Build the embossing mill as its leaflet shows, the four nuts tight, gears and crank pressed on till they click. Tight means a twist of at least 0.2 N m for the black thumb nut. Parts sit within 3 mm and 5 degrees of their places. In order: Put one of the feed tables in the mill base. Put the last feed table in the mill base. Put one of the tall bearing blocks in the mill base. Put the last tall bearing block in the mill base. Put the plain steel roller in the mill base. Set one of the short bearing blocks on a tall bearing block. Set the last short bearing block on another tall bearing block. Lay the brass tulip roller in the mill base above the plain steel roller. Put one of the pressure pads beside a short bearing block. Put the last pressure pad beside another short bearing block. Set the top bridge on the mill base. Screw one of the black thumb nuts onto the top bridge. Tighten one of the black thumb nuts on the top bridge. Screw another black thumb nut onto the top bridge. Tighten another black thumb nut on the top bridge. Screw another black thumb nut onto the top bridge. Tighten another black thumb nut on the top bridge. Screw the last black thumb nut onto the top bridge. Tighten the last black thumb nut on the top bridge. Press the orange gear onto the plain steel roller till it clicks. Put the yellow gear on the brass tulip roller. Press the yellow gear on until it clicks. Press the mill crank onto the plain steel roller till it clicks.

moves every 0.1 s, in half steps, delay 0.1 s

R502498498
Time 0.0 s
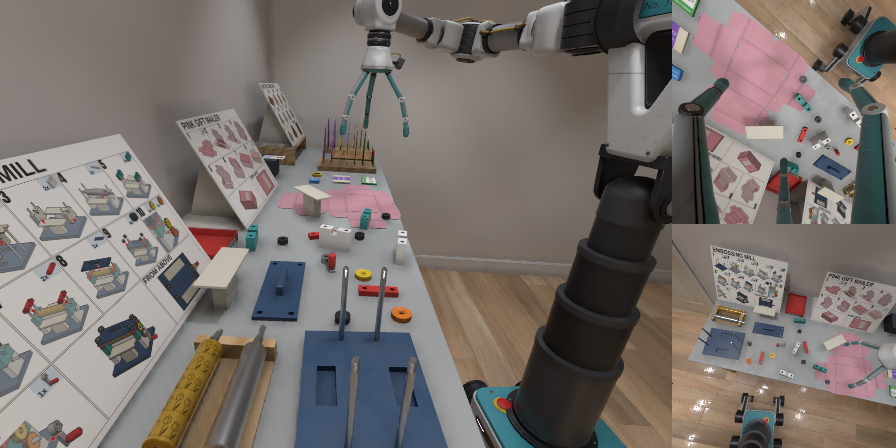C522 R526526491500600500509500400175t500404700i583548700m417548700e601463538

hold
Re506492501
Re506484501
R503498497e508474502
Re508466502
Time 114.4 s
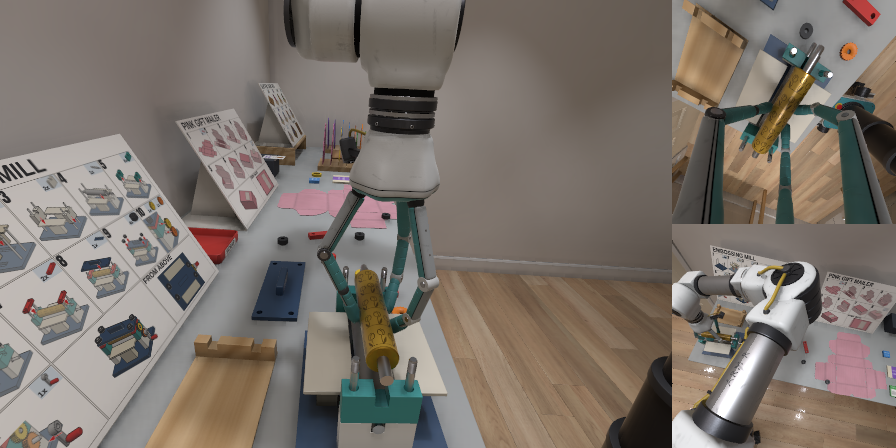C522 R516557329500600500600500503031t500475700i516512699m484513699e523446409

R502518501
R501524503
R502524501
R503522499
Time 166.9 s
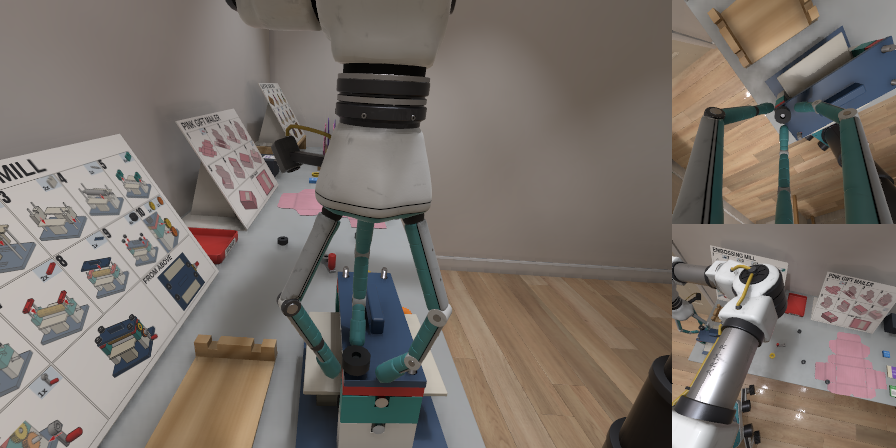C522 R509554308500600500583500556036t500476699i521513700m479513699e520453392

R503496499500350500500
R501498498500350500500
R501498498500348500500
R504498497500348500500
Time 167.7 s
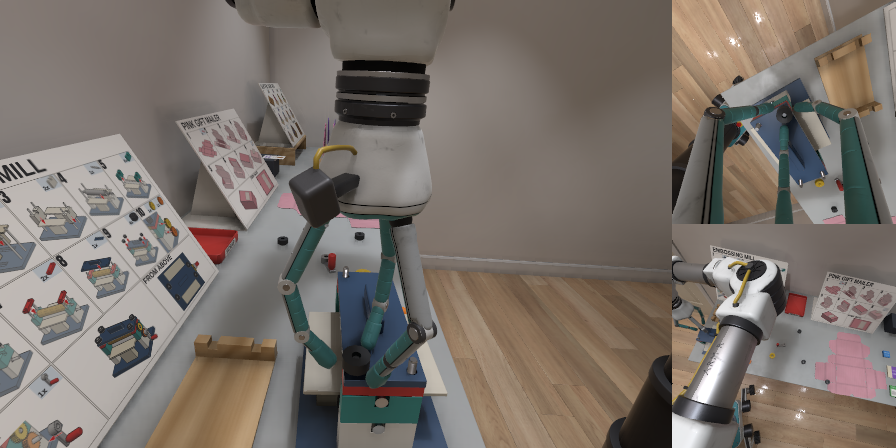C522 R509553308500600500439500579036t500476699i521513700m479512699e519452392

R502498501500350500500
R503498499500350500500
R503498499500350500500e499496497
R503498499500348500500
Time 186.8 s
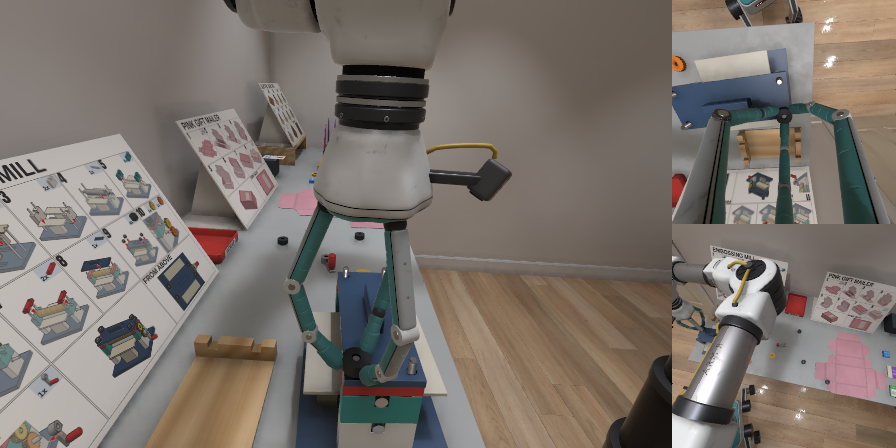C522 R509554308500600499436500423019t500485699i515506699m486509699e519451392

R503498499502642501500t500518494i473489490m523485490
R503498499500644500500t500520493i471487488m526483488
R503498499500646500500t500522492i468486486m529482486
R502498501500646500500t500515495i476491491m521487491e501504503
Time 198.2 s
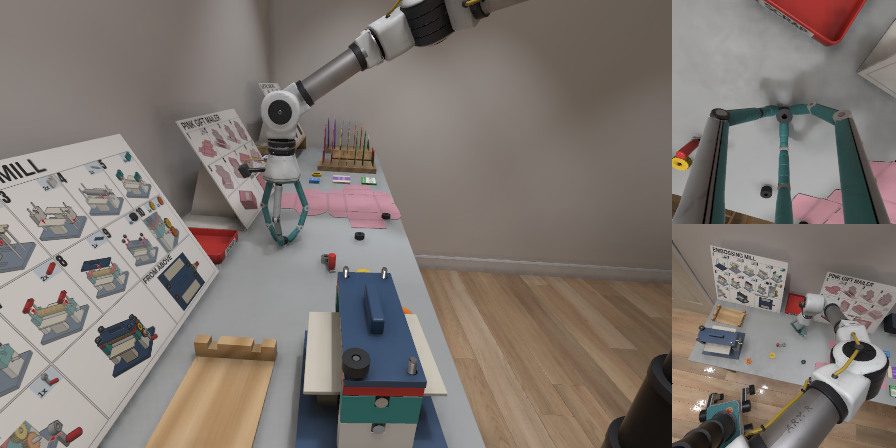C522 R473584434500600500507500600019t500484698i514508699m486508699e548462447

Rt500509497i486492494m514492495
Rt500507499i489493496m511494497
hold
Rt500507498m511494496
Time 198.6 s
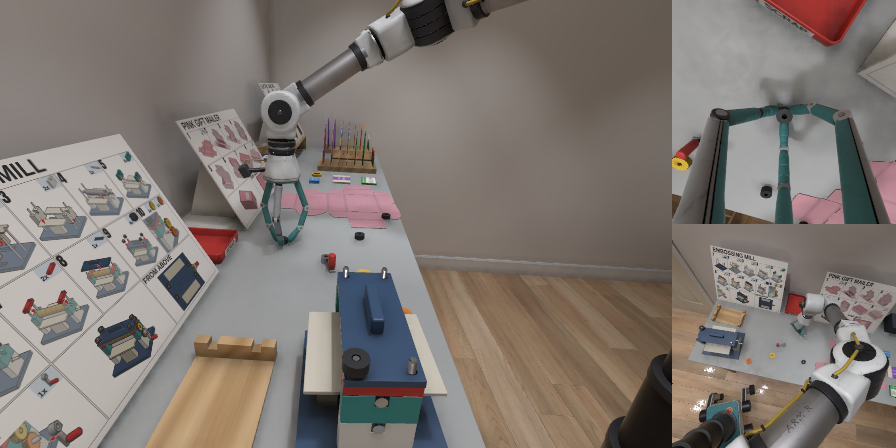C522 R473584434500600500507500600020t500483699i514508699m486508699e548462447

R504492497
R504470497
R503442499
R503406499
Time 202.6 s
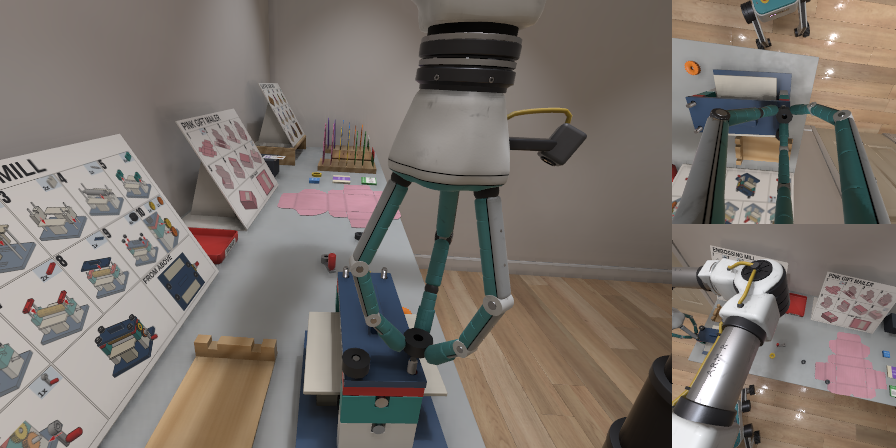C522 R522548308500600500457500410020t500484698i514508699m486508699e520451394

hold
hold
R503500499
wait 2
R502506501
R502512501
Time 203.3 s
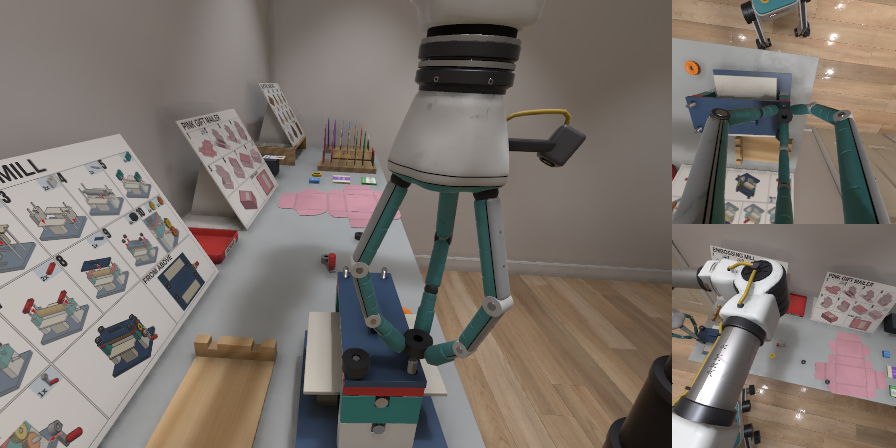C522 R522548309500600500457500410020t500484698i514508699m486508699e520451394

R502518501
R502518501t500506499i488493496m513496496
R503520499
R503520499t500507498m510494496
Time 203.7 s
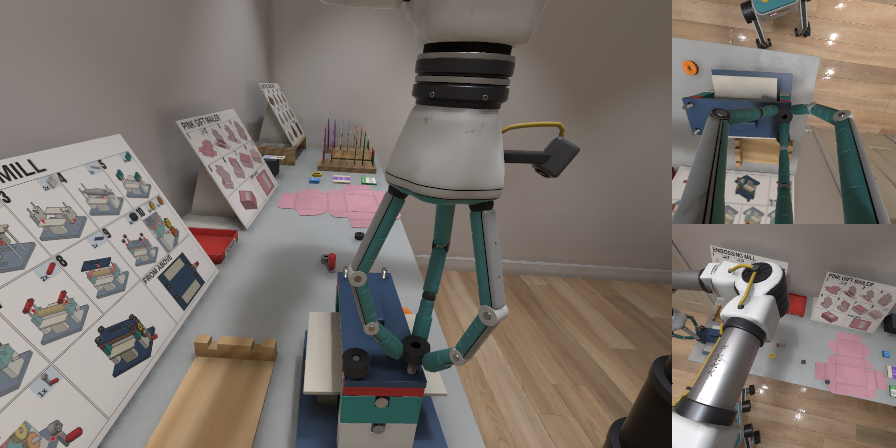C522 R521551309500600500457500410018t500484698i513508699m487508699e520452394

hold
R503508499500508500500
R503502499500544500500
R503502499500588500500e501502503
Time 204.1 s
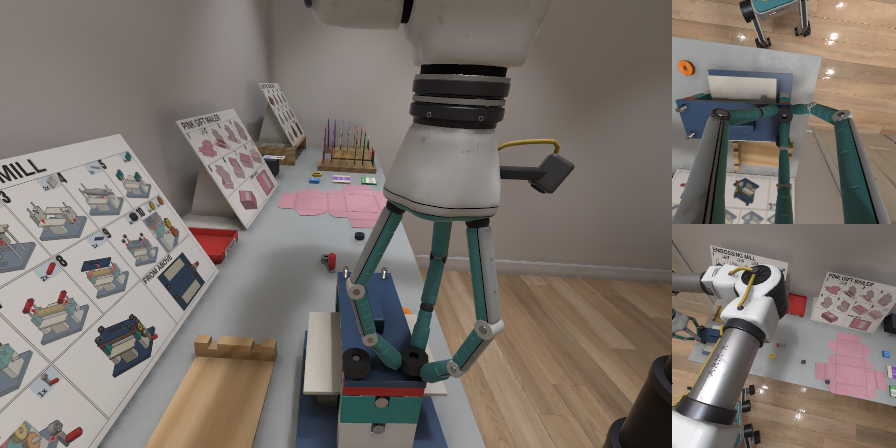C522 R521553309500600500457500410020t500484699i514508699m486508699e520454393

R503502499500622500500t500510497i485493494m514492495
R503502499500640500500t500512496i483492493m515491494
R503502499500646500500i482492493m516490494
R502500501500648500500
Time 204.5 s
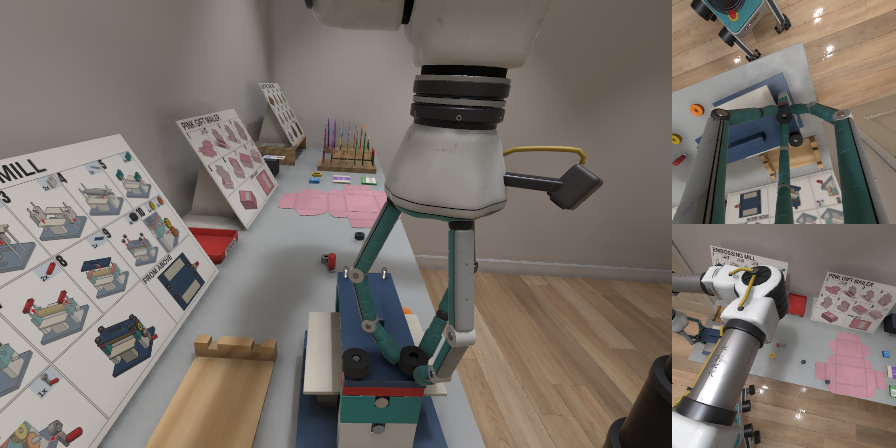C522 R522553309500600500417500445019t500484699i515507699m486509699e520454394

R500500500500650500500i482493494
R502500501500650500500
R502500501500650500500e503512504
R502500501500650500500i481494493m515489494
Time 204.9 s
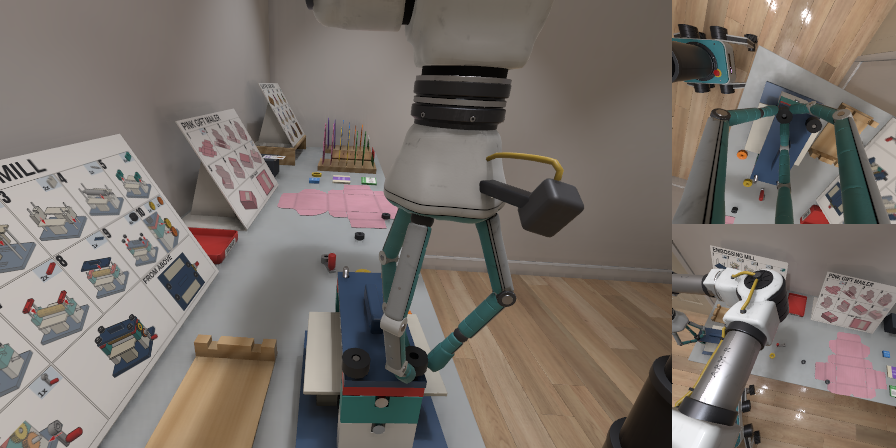C522 R522553309500600500402500521019t500484698i515507699m487509699e520456394

R502500501500650500500
R502500501500650500500
R502500501500650500500e503512504
R502500501501650498500
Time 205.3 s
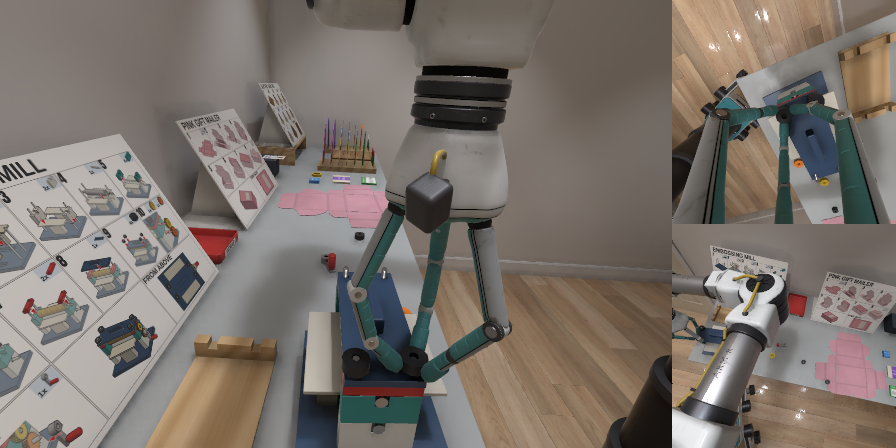C522 R521553309500600499448500586019t500484698i514507699m486508699e520458395

R502500501501648498500i482495494
R502500501500648500500
R502500501502648501500
R504500502502650501500e503512504
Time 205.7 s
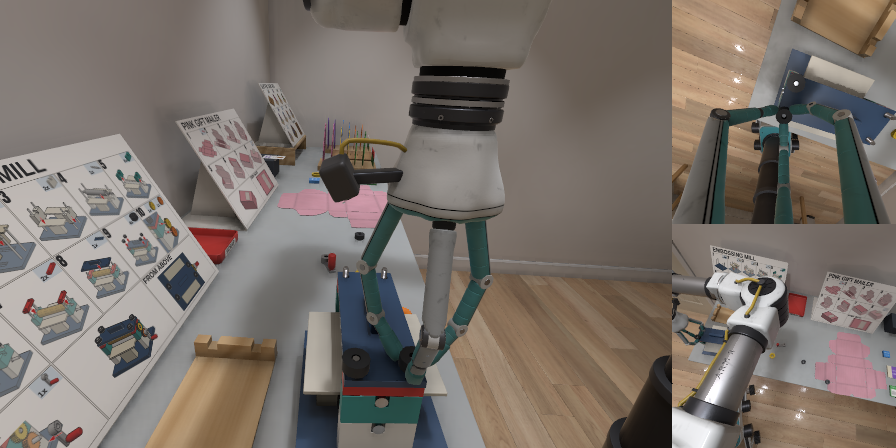C522 R521553309500600500526500597019t500484698i514508699m486508699e521460395

R504500502500650500500
R504500502500650500500
R504500500500648500500m517491494
R503500499500648500500
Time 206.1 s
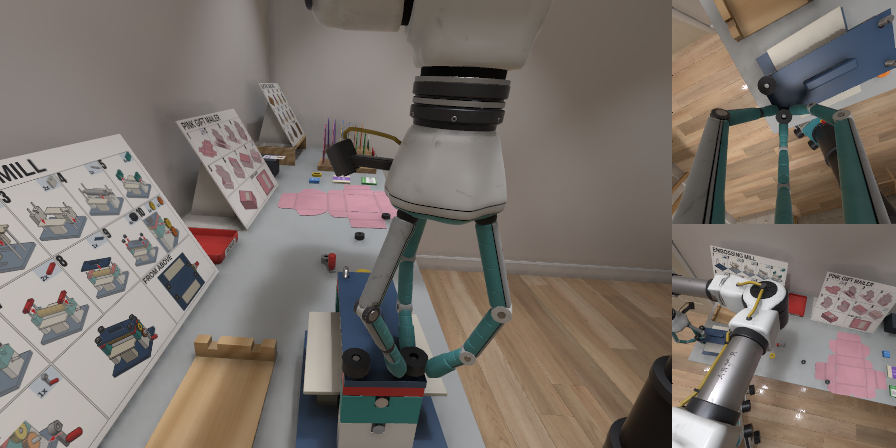C522 R521553309500600500588500548019t500484698i513508699m485508699e521462396

R503500499500648500500
R503500499500650500500e504516505
R503500499500650500500
R503500499500648500500
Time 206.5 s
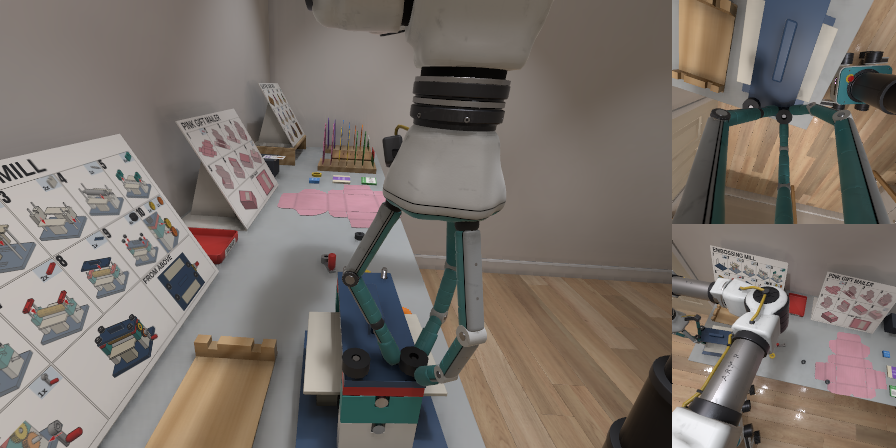C522 R521553309500600500595500470019t500484698i513508699m485508699e522465396

R503500499500648500500
R503500499500642500500
R503500499500604500500
R501500498500562500500
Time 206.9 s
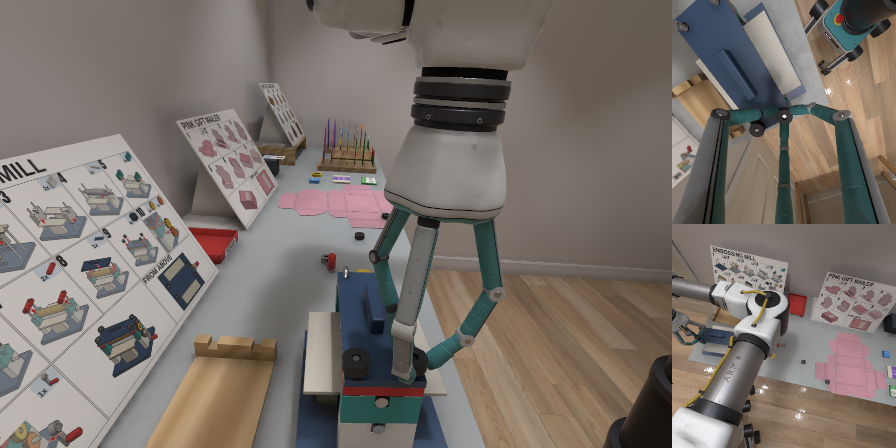C522 R521553309500600500545500411019t500485698i513508699m486509699e523468397

Re500498504
hold
hold
hold
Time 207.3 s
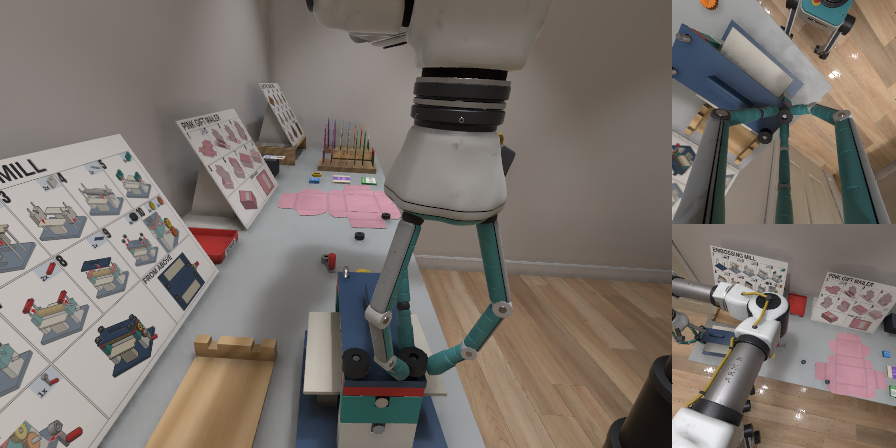C522 R522554309500600500519500402019t500485698i514508699m486509699e523469397

R501500498500498500500t500508498i486496496m513492496
R501500498500488500500t500503499i495499499m504497499
R501500498500450500500t500499500i501500500m499500500
R501500498500406500500t500499500i501501500m499501500
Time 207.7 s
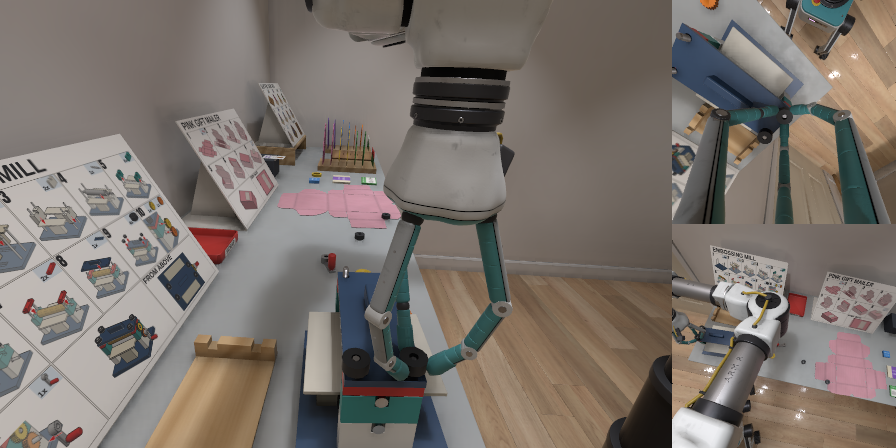C522 R521553309500600500522500402021t500484698i514509699m485509699e523469397

R503500499500372500500t500498500i501500500m499501500
R504498497500356500500t500498500i502500500m499502500
R504496497500350500500t500495500i505502500m496503500
R503496499499348502500t500495501i505502500e495476497
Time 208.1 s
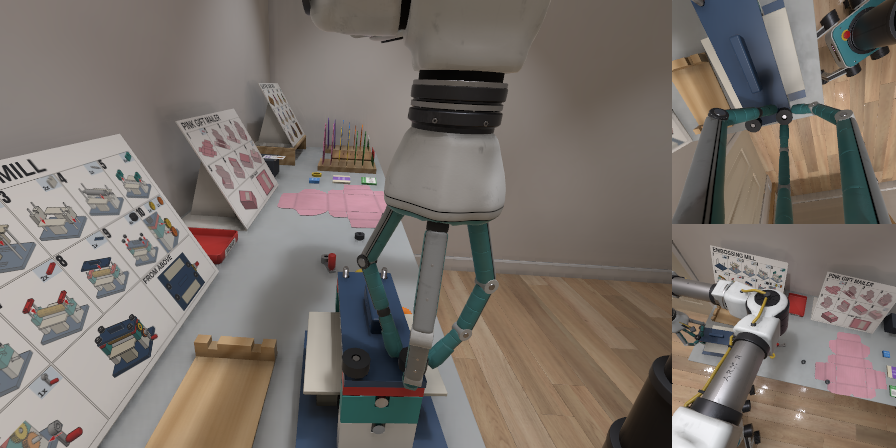C522 R521554309501600500577500436026t500481698i517510699m483510699e523467397

R501498498499346502500
R501496498499346502500t500498501
R503498499500346500500t500499500
R503496499500348500500t500499500
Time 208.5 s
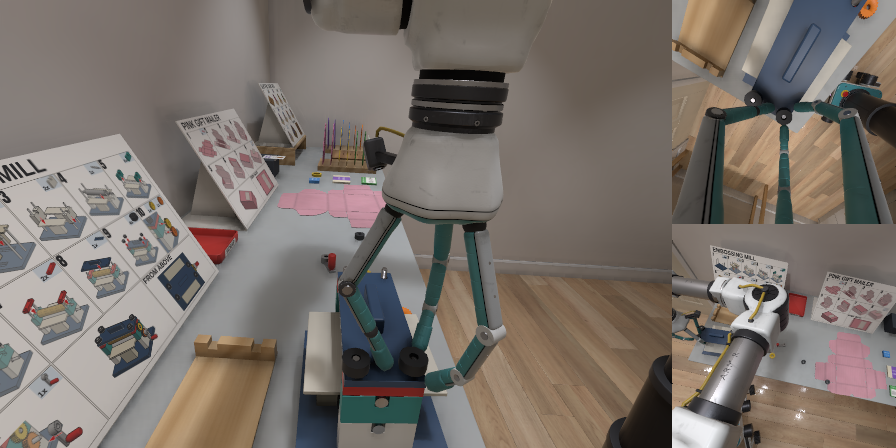C522 R521554309500600500599500514035t500477699i521512699m479512699e522464396

R504498497500348500500
R504498497499348502500
R503498499499346502500e496482498
R503498499500346500500
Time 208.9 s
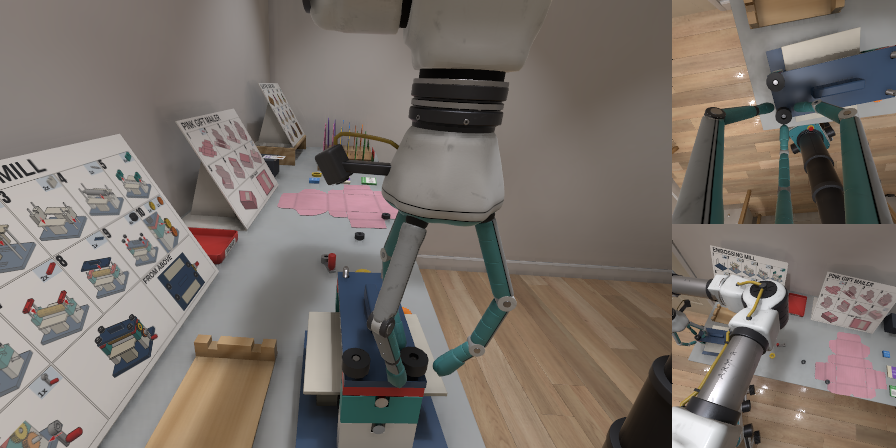C522 R521554309500600500557500582035t500476699i521512699m479512699e521462395

R503496499500346500500
R503498499500348500500
R503496499499348502500
R503498499500348500500
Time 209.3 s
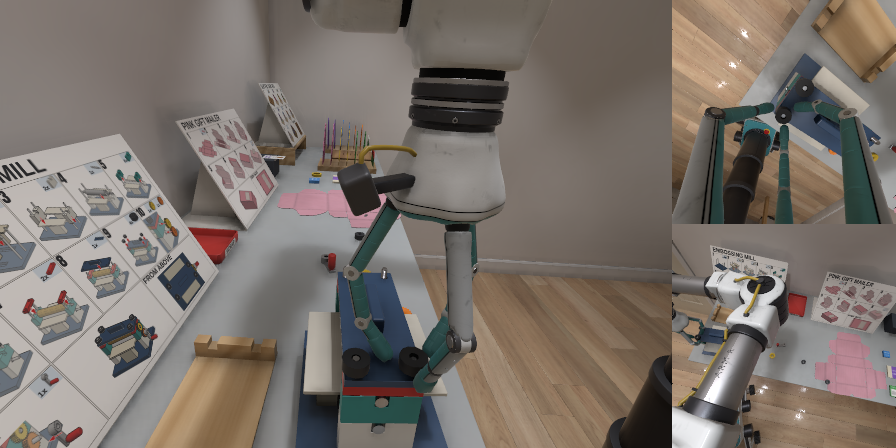C522 R521554309500600500478500597035t500476699i521512699m479512699e521459395

R504498497500346500500e497484496
R504498497500346500500
R504496497500346500500
R503498499500348500500
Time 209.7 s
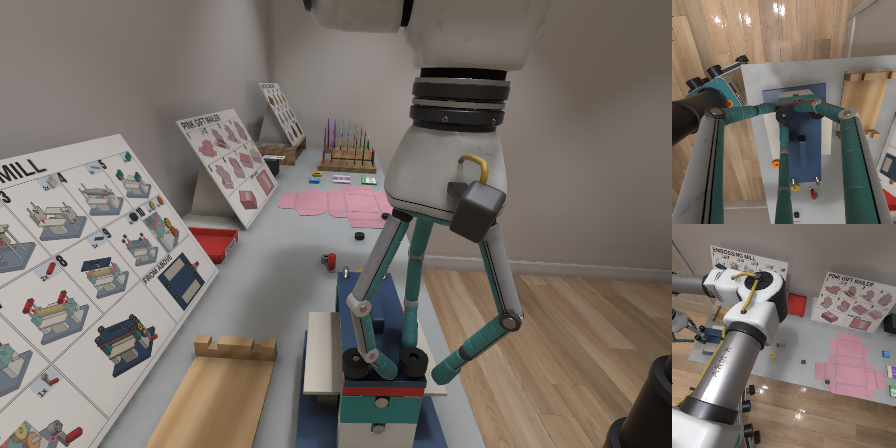C522 R521554309500600500413500549035t500476699i521512699m479512699e520457394

R503498499500348500500
R503498499500348500500
R503498499500346500500
R503496499500354500500e498486499
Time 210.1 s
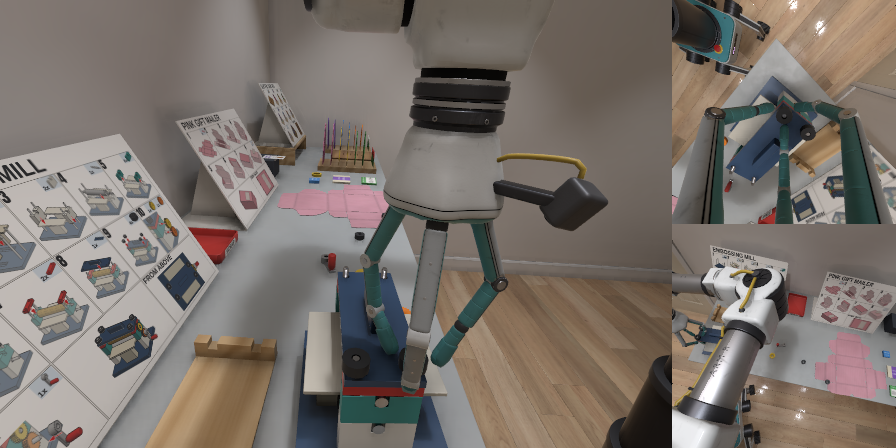C522 R521554309500600500405500469035t500476699i521512699m479512699e520455394

R503496499500392500500
hold
R503498499
hold
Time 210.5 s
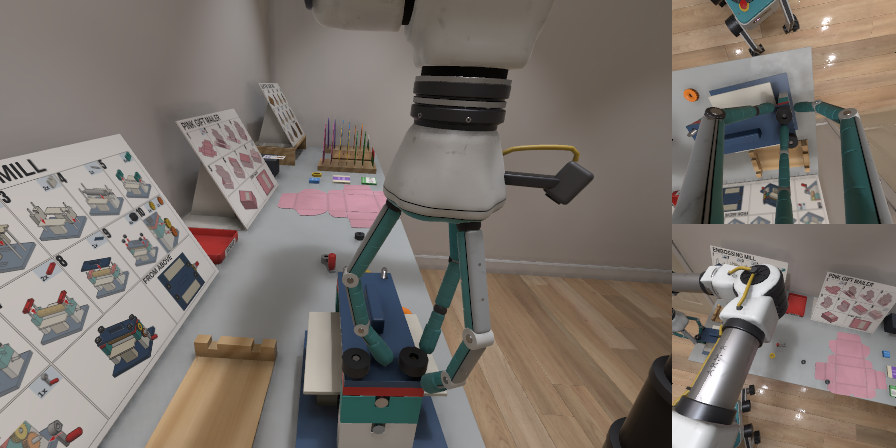C522 R522553309500600500436500423035t500476699i521512699m479512699e520453393

hold
hold
Rt500502500i498499500m502498500
Rt500505500i496498500m504497500
hold
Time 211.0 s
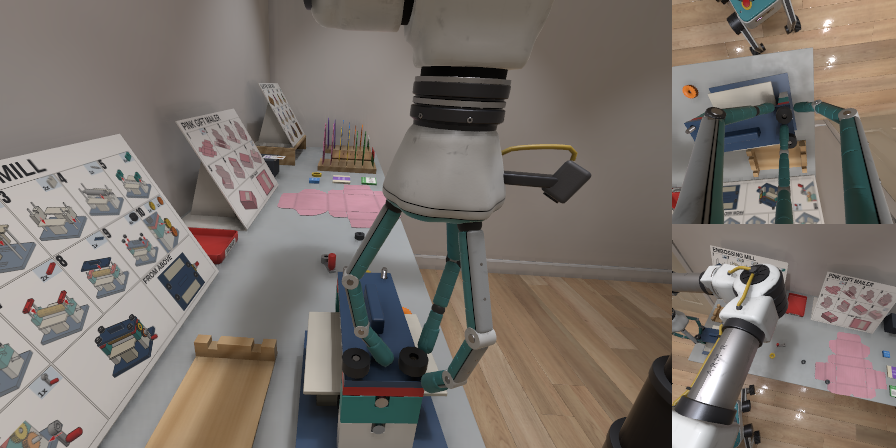C522 R521553309500600500437500422033t500477699i520512699m480512699e520453393

Rt500504500i496498500m504498500
Rt500504500i496498500m504498500
Rt500504500i496498500m504498500
Rt500501500i500499500m504497500
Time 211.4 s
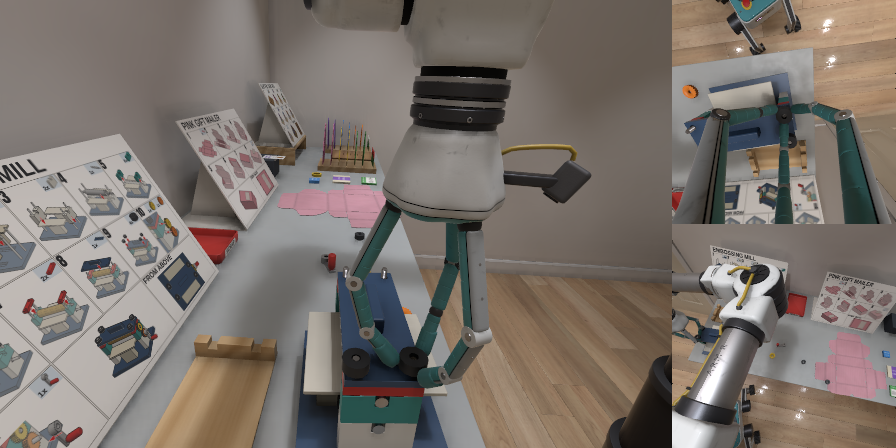C522 R521553309500600500437500422022t500483700i516509700m485509700e520453393

Rt500507497i490494496m510494496
Rt500516494i479488491m521488491
Rt500517494i478488491
R503498499499506502500t500515495i480489492
R503498499499546502500
R503498499500590500500i480490492m520488491
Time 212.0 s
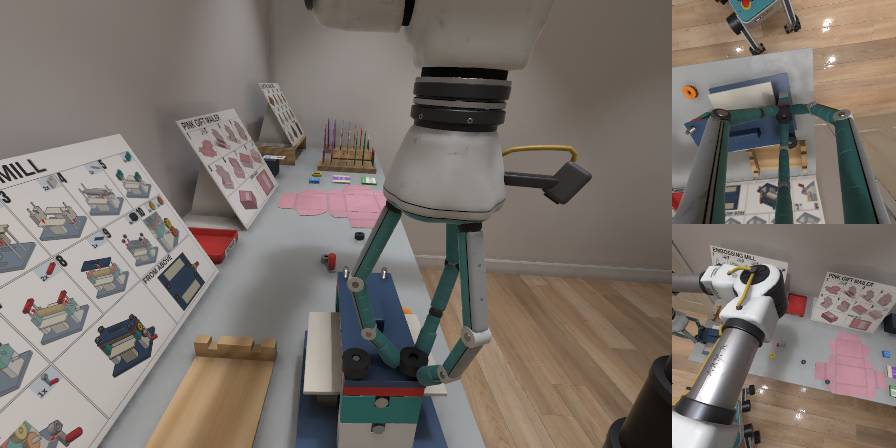C522 R521553309500600500436500424019t500484698i515507699m486508699e520453393

R503498499500626500500i479491492
R503498499500644500500
R503498499500650500500t500516495i477491492m520486491e502508505
R503498499500652500500i476491491
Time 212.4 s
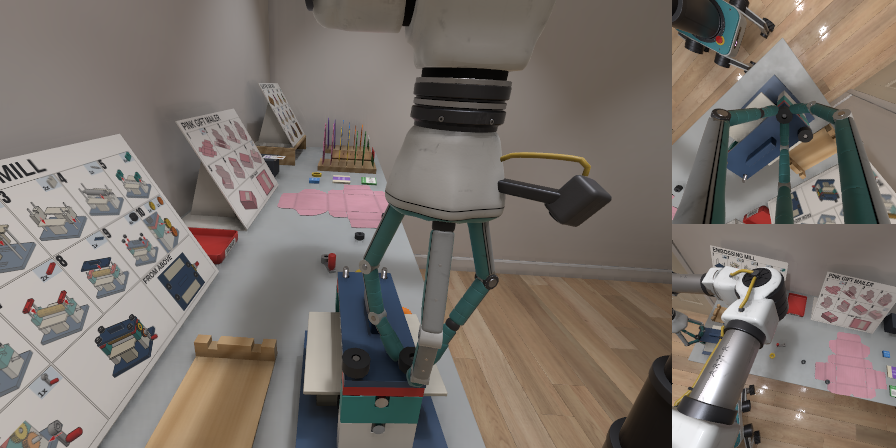C522 R522554309500600500402500478019t500484698i515507699m487508699e520455394

R503498499500652500500t500518494i475490490m522485490
R503498499500654500500t500520493i472488488m525483488
R503498499500654500500m526483487
R503498499500654500500t500521492i470487487m527482486
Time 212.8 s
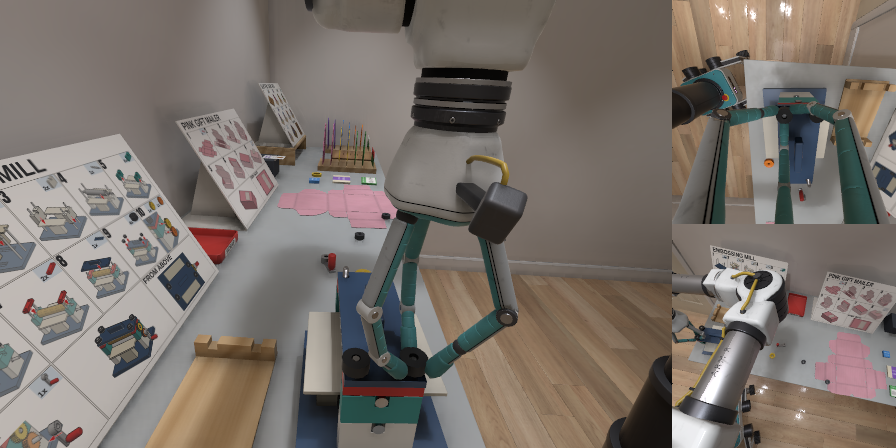C522 R522554309500600500418500557018t500485698i514507699m487508699e520456394

R503498499500654500500
R503498499500654500500i470488487e503510504
R503498499500654500500
R503498499500654500500
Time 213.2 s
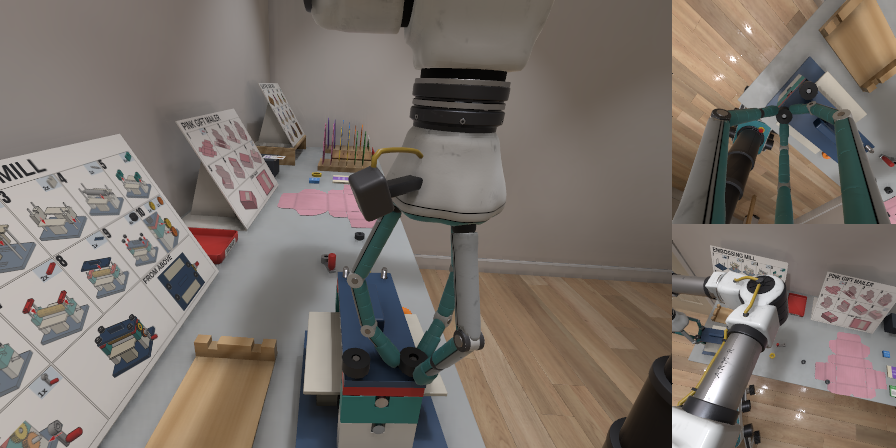C522 R521554308500600500487500599018t500485698i514507699m487508699e521459395

R503498499500652500500
R503498499500652500500
R504498500500654500500
R504498500500654500500e503512506
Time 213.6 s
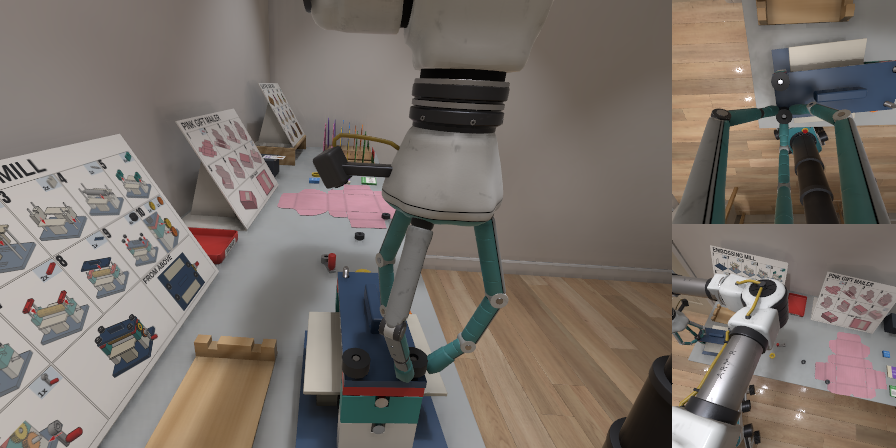C522 R521554309500600500564500577018t500485698i514508699m486508699e521461395

R504498500500654500500
R503498499500654500500
R503498499501654498500
R503498499501654498500
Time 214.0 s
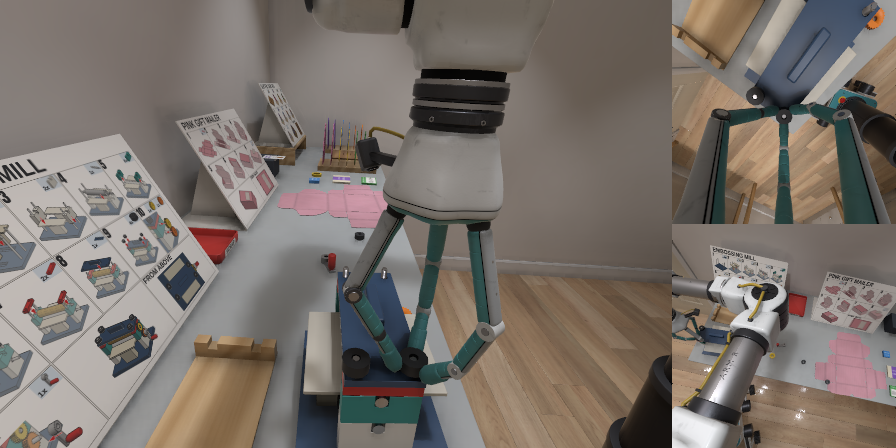C522 R521554309500600500600500504018t500485698i514508699m486508699e522463396

R503498499500654500500
R504498497500654500500e504516505
R504496497500652500500
R504496497500646500500
